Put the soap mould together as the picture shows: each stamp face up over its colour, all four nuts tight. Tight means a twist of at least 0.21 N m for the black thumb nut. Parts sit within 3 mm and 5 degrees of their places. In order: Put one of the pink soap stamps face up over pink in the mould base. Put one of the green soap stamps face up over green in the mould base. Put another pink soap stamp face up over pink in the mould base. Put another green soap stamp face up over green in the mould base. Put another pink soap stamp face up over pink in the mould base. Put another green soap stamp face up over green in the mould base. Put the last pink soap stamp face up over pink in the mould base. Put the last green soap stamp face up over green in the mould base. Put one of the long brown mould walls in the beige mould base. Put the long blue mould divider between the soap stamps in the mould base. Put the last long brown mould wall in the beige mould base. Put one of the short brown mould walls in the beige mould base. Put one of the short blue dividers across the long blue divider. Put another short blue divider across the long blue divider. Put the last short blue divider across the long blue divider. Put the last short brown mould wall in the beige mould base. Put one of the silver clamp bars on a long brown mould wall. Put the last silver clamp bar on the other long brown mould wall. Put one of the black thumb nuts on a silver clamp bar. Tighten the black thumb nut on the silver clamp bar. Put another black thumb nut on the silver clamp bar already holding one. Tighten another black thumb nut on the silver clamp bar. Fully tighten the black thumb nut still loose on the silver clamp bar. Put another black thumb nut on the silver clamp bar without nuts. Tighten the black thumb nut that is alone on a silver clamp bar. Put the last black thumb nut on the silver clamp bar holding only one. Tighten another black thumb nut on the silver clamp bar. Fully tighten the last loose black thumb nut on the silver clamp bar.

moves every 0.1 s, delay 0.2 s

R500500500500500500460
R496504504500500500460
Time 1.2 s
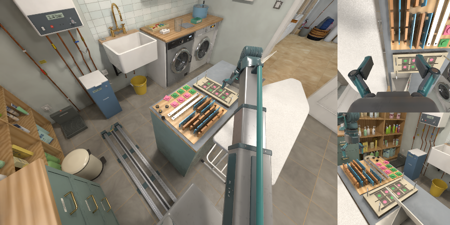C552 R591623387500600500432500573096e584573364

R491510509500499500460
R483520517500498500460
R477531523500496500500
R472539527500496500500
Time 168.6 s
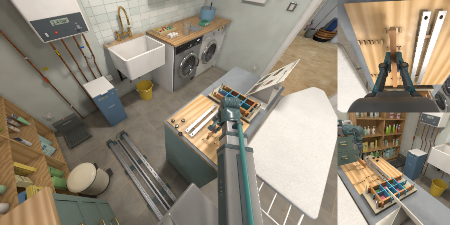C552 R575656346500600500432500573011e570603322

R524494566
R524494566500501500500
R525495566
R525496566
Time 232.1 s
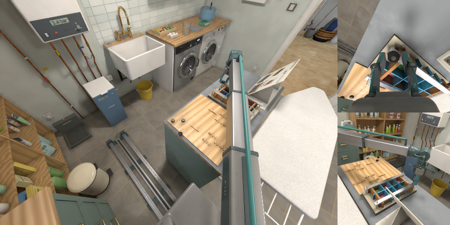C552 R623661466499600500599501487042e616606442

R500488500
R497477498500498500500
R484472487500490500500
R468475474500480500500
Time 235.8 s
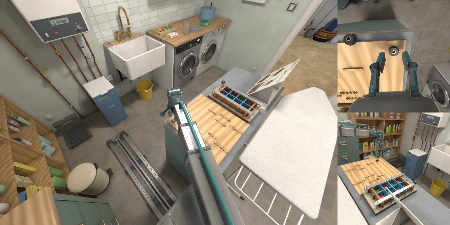C552 R511673378500600500432500573042e517616353

R500513500
R500509500
hold
R500503500
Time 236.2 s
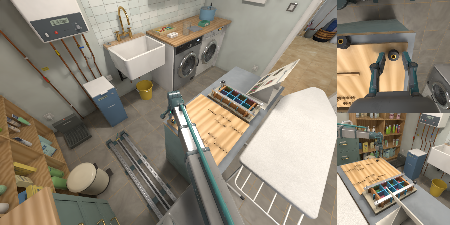C552 R511679378500600500432500574042e517621354

hold
hold
R500500500500500500460
R500500500500500500460
R500500500500500500460
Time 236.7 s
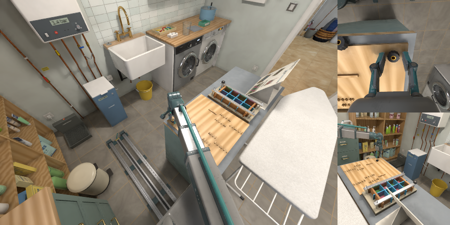C552 R511680378500600500432500574042e517622354

R500500500500500500463
hold
hold
R500499500
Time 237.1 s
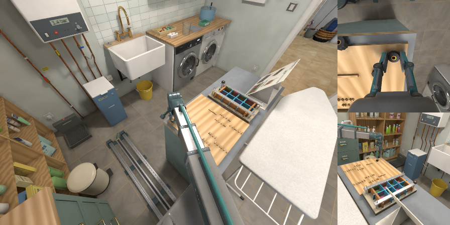C552 R511680378500600500432500574029e517622354

R500498500
R500494500
R500491500
R500484500
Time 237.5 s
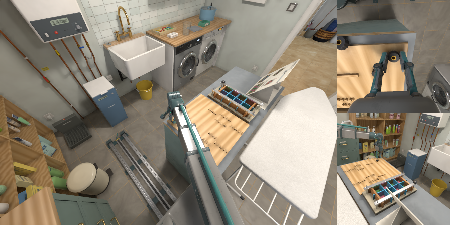C552 R511680378500600500432500574029e517622354

R500477500
R500477500
R500485499
hold
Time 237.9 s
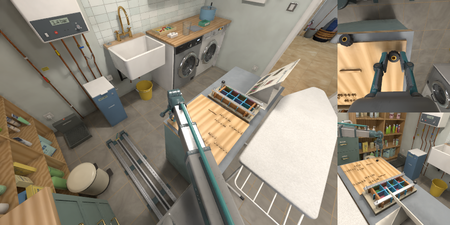C552 R511674378500600500432500574029e517618354

R500499500
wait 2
R511495502500497500500
R524491504500493500500
R543487507500488501500
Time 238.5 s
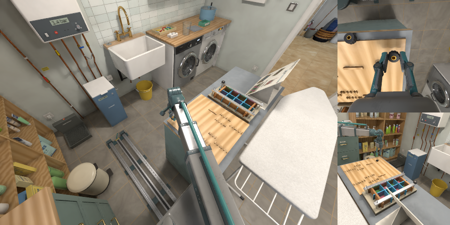C552 R511671378500600500432500574029e517615354

R556486508500485500500
R565486510500482500500
R569487510500481499500
R571487511500480499500
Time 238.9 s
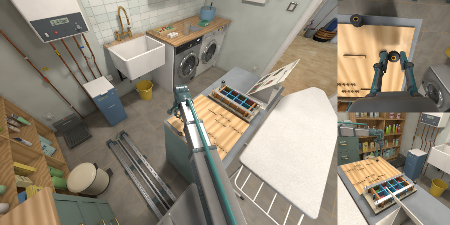C552 R520668380499600500426499567029e528612355

R571488511500480499500
R571489511500480500500
R571489511500480500500
R572489511500480499500
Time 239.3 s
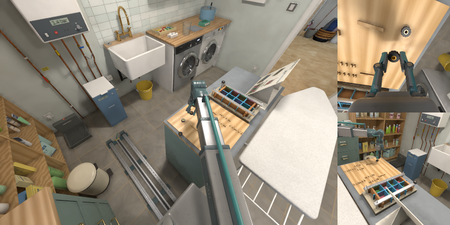C552 R544664383499600500413499549029e548608358

R572489511500480499500
R572490511500480499500
R572491511500480500500
R572491511500480499500
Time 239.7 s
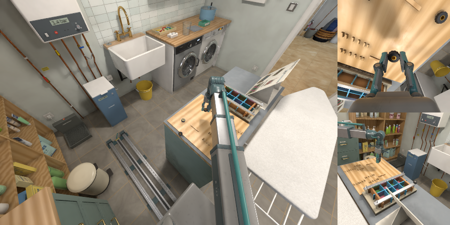C552 R572659387499600500403499523029e569604363

R572491511500480499500
R571491511500480499500
R572492511500480500500
R572492511500480500500
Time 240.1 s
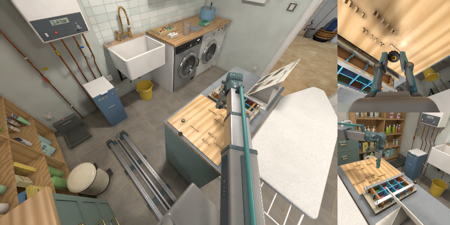C552 R597656391499600500400499499029e591602367

R572492511501480500500
R572492511501480499500
R572493511501480499500
R572494511500480499500
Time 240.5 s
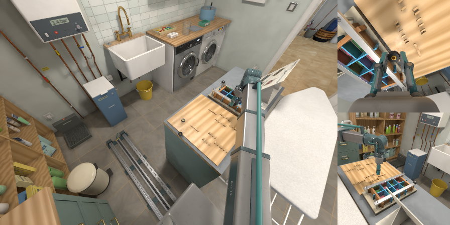C552 R622653395499600500403499476029e613599372

R572495511500480499500
R572495511500480500500
R571497511500481500500
R566499510500482500500
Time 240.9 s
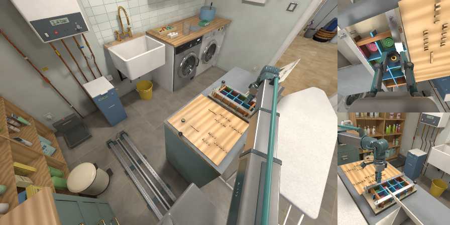C552 R647651398499600500412499453029e635597376

R558502509500484499500
R544505507500487499500
R532507505500491499500
R518507502
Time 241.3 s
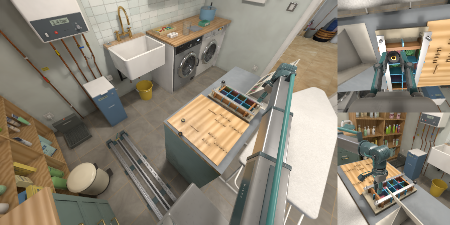C552 R670651402499600500424499435029e657596381

hold
R502501500
hold
hold
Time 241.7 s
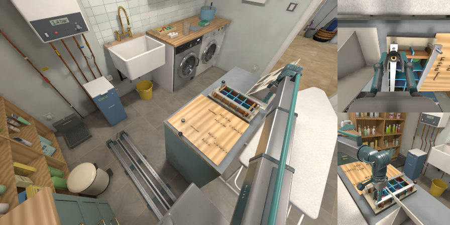C552 R678653403500600500430500429029e664598383

R499505501
R497509500501499500500
hold
hold
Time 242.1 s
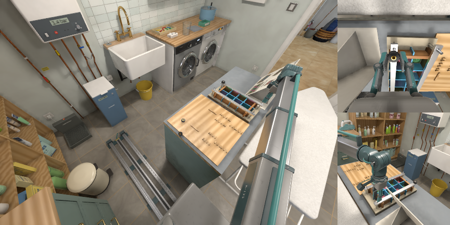C552 R678653403500600500429500429029e664598383

R500501500
hold
hold
hold
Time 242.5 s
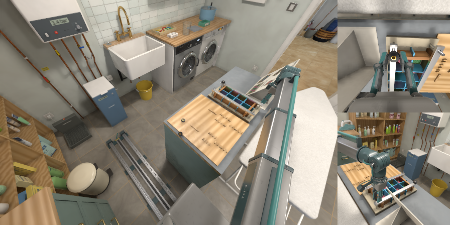C552 R678655403500600501430500428029e664600382

R501501500
R501503500500501500500
R502504500
R501505500
R500505500
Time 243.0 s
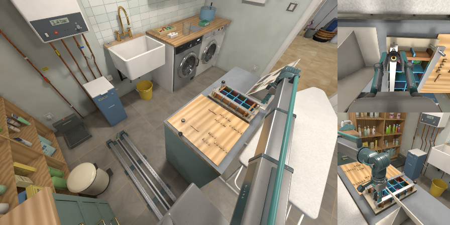C552 R678655403500600501430500429029e664601382

R500506500
hold
hold
R500497500
